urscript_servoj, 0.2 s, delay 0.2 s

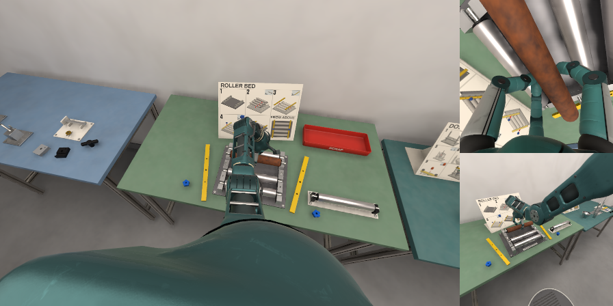R joints -18 37 53 -39 -74 -105, 611 99 101, 6 1 -100, -64 77 -3, 23, tips 0 -8 149, 38 22 153, -7 4 148. Torso joints 828. Base. Camera 97 27 861, 52 21 -83, 37 -93 0
servoj([-0.3105, 0.6507, 0.9270, -0.6809, -1.2929, -1.8356])
rq_move(215)
set_thumb([0.000, -0.008, 0.149])
set_index([0.038, 0.022, 0.153])
set_middle([-0.007, 0.004, 0.148])
set_torso([0.828])
set_base([0.000, 0.000, 0.0000])

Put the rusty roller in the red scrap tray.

servoj([-0.2164, 0.3530, 1.4962, -0.6352, -1.3301, -1.9885])
rq_move(241)
set_thumb([0.000, 0.003, 0.143])
set_index([0.013, 0.007, 0.144])
set_middle([0.008, -0.004, 0.139])
set_base([0.000, 0.000, -0.0003])
